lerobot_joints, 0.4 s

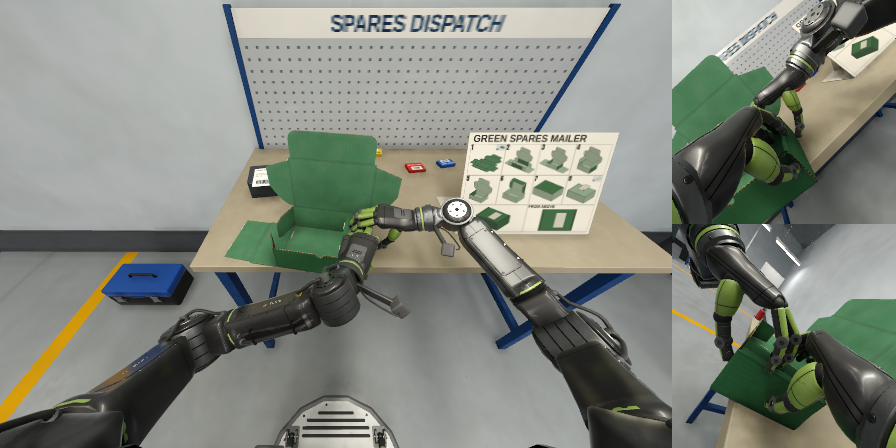R joints 40 36 -36 88 110 -61 -63, 498 -81 78, 9 56 -82, 13 81 57, 75, tips 15 2 124, 21 92 126, 4 91 125, -12 93 122, -27 92 108. L joints 38 12 -68 120 -12 -81 56, 438 -81 77, 46 -18 -87, -82 30 -49, 54, tips 16 -16 124, 21 -79 125, 4 -91 125, -12 -78 122, -27 -80 109. Torso joints 440. Base. Head 0 45. Camera 102 -2 532, 71 0 -71, 0 -100 0
{"right_j1.pos": 39.8, "right_j2.pos": 36.4, "right_j3.pos": -36.5, "right_j4.pos": 88.0, "right_j5.pos": 110.2, "right_j6.pos": -61.1, "right_j7.pos": -63.2, "right_grip.pos": 78, "right_thumb_x.pos": 14.8, "right_thumb_y.pos": 2.2, "right_thumb_z.pos": 124.3, "right_index_x.pos": 21.2, "right_index_y.pos": 92.3, "right_index_z.pos": 125.6, "right_middle_x.pos": 3.7, "right_middle_y.pos": 91.4, "right_middle_z.pos": 125.3, "right_ring_x.pos": -12.2, "right_ring_y.pos": 93.1, "right_ring_z.pos": 122.0, "right_little_x.pos": -27.1, "right_little_y.pos": 91.6, "right_little_z.pos": 108.4, "left_j1.pos": 38.1, "left_j2.pos": 12.1, "left_j3.pos": -68.3, "left_j4.pos": 120.4, "left_j5.pos": -12.4, "left_j6.pos": -81.4, "left_j7.pos": 55.9, "left_grip.pos": 56, "left_thumb_x.pos": 15.6, "left_thumb_y.pos": -15.9, "left_thumb_z.pos": 124.3, "left_index_x.pos": 21.2, "left_index_y.pos": -78.7, "left_index_z.pos": 125.2, "left_middle_x.pos": 3.9, "left_middle_y.pos": -91.2, "left_middle_z.pos": 125.4, "left_ring_x.pos": -12.3, "left_ring_y.pos": -78.1, "left_ring_z.pos": 121.8, "left_little_x.pos": -27.1, "left_little_y.pos": -80.0, "left_little_z.pos": 109.1, "t1.pos": 440.3, "forward.pos": 0.0, "left.pos": 0.0, "turn_left.pos": 0.0, "pan.pos": 0.0, "tilt.pos": 45.1}

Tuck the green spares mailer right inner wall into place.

{"right_j1.pos": 44.0, "right_j2.pos": 36.4, "right_j3.pos": -41.7, "right_j4.pos": 88.8, "right_j5.pos": 102.7, "right_j6.pos": -61.7, "right_j7.pos": -56.3, "right_grip.pos": 51, "right_thumb_x.pos": 15.8, "right_thumb_y.pos": 27.6, "right_thumb_z.pos": 122.3, "right_index_x.pos": 21.1, "right_index_y.pos": 78.6, "right_index_z.pos": 125.6, "right_middle_x.pos": 3.8, "right_middle_y.pos": 83.0, "right_middle_z.pos": 124.3, "right_ring_x.pos": -12.1, "right_ring_y.pos": 85.4, "right_ring_z.pos": 122.0, "right_little_x.pos": -27.1, "right_little_y.pos": 86.8, "right_little_z.pos": 109.6, "left_j1.pos": 38.1, "left_j2.pos": 12.1, "left_j3.pos": -68.2, "left_j4.pos": 119.9, "left_j5.pos": -11.9, "left_j6.pos": -81.5, "left_j7.pos": 55.9, "left_grip.pos": 39, "left_thumb_x.pos": 15.5, "left_thumb_y.pos": -21.8, "left_thumb_z.pos": 124.3, "left_index_x.pos": 21.2, "left_index_y.pos": -77.7, "left_index_z.pos": 125.2, "left_middle_x.pos": 3.8, "left_middle_y.pos": -83.1, "left_middle_z.pos": 125.4, "left_ring_x.pos": -12.2, "left_ring_y.pos": -78.6, "left_ring_z.pos": 121.8, "left_little_x.pos": -27.1, "left_little_y.pos": -79.8, "left_little_z.pos": 109.1, "t1.pos": 440.2, "forward.pos": 0.0, "left.pos": 0.0, "turn_left.pos": 0.0, "pan.pos": -0.1, "tilt.pos": 45.1}
